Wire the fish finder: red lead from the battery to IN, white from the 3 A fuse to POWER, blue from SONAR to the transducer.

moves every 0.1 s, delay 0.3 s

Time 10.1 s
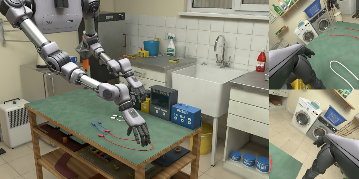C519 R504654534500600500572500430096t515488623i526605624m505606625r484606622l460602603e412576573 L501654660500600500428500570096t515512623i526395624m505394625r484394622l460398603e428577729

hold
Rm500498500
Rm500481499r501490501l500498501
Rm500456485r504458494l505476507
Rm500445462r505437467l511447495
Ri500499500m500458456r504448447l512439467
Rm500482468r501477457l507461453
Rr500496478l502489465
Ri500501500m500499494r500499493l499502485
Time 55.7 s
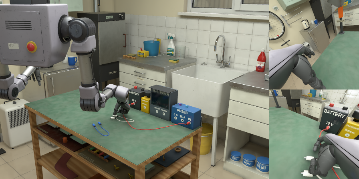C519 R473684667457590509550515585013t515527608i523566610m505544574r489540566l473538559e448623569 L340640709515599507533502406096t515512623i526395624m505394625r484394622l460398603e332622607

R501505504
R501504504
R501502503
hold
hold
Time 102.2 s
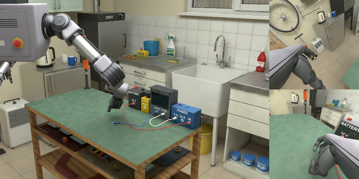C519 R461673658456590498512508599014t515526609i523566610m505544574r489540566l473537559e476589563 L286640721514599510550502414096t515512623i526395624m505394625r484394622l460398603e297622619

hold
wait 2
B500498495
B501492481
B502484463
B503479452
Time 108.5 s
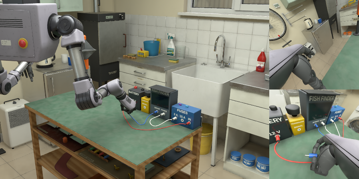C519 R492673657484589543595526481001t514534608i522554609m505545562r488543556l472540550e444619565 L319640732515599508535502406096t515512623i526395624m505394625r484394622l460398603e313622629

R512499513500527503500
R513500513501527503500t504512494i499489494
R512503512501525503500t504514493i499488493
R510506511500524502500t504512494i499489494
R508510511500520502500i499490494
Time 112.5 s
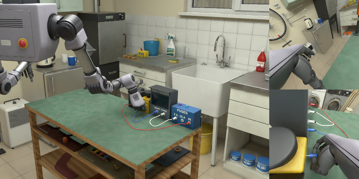C519 R514680678517589543539534414000t514535608i522554609m505545562r488543556l472540550e452615613 L319640732515599508535502406096t515512623i526395624m505394625r484394622l460398603e313622629

R504497507499505501500
R505496508500503501500
R507496508
R508496509
R508496510
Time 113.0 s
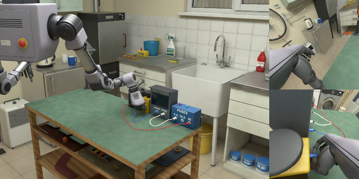C519 R515679679519590539530533410000t513535608i522555609m505545562r488543556l472540550e453613618 L319640732515599508535502406096t515512623i526395624m505394625r484394622l460398603e313622629

R507496509
R507496509
R506496508501500499500t510517490
R505497505t506516492
R503499501i499482489
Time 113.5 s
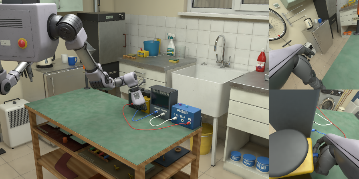C519 R516679680519590539529532410000t512536607i522555609m505545562r488543556l472540550e454611620 L319640731515599508535502406096t515512623i526395624m505394625r484394622l460398603e313622629

R500499499
R498500497
Rt506518490
Rt505514493i499486491
hold
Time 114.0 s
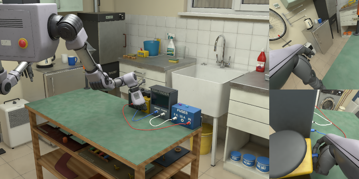C519 R516679680520590539530533410000t512536608i522554610m505545562r488543556l472540550e453613619 L319640732515599508535502406096t515512623i526395624m505394625r484394622l460398603e313622629

Rt506516491i499484489
Rt504514493i499487492
Rt502505498i500495498
R500501500t500499500i500501500
R500500500
R500499500t500499500i500501500
R499497499i500501500
R498494497t500497500i500503500
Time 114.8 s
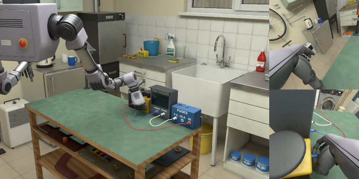C519 R516679680520590539530533410001t512534609i522555610m505545562r488543556l472540550e453613618 L319640732515599508535502406096t515512623i526395624m505394625r484394622l460398603e313622629

R497490495t502494500i501508499m500499503r500499503l500499502
R495486492t502491501i501510499m500499506r500498506l500499504
R491480487t503495500r500497507l500499504
R485476481t502501499i500501500m500500506r500498506l500499505
R480473477499497500500t501500499i500501500m500500506r500499504l500499504
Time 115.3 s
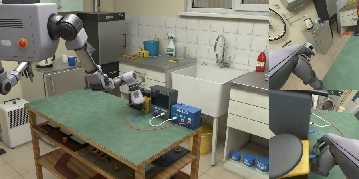C519 R514675678519590539530533410009t513529609i522561610m505544564r488542557l472540551e453614614 L319640732515599508535502406096t515512623i526395624m505394625r484394622l460398603e313622629

R477470474499493500500t501496499i501505500m500500505r500500503l500499504
R476468473499490500500t501492500i501509500m500500503
R476470474498489500500t500490501i501511500
R479474478498490500500t500489506i501511505m500500501l500500501
R482477481499491500500t500488510i501509509
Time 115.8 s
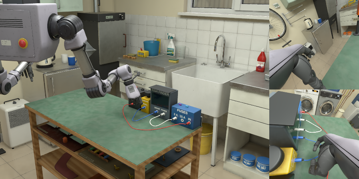C519 R504660666517590540536532412017t515524608i523569609m505544573r489540565l473538558e449620596 L319640732515599508535502406096t515512623i526395624m505394625r484394622l460398603e313622629

R487484486499494500500t500488513i501510513
R492491491499496500500t500489511i501507511
R496496496t500489506i501508506
Rt500490502i501511502
Rt500491500i501511501
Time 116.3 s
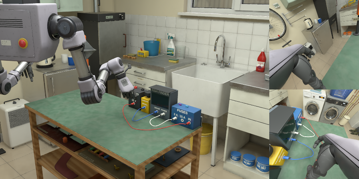C519 R495648656512591540549530418044t515506620i524586621m505544574r489540566l473538560e446621586 L319640732515599508535502406096t515512623i526395624m505394625r484394622l460398603e313622629

Rt500491499i501512499
Rt500493499
Rt500495499
hold
hold
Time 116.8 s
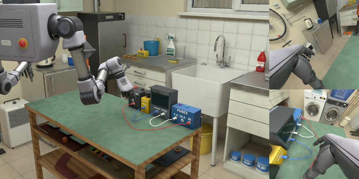C519 R494648655511591540550530419065t515492624i525601625m505544574r489540566l473538560e446621585 L319640732515599508535502406096t515512623i526395624m505394625r484394622l460398603e313622629

hold
hold
hold
hold
hold
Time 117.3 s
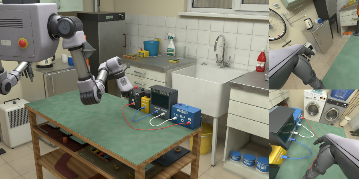C519 R494648655511591540550530419072t515488623i526605624m505544574r489540566l473538560e446621585 L319640732515599508535502406096t515512623i526395624m505394625r484394622l460398603e313622629

hold
hold
hold
hold
hold
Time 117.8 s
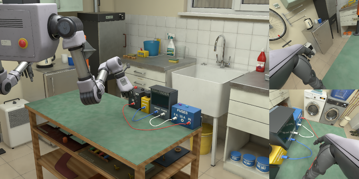C519 R494648655511591540550530419072t515488623i526605624m505544574r489540566l473538560e446621585 L319640732515599508535502406096t515512623i526395624m505394625r484394622l460398603e313622629

done
